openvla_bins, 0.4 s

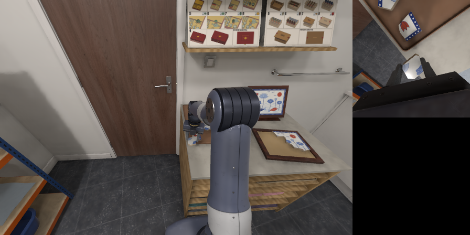R 97 127 772, 0 78 63, 97 16 -20, 50. Base. Camera 1491, 0 -77 -63

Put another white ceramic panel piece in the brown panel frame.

128 128 128 128 128 128 92 131 45 128
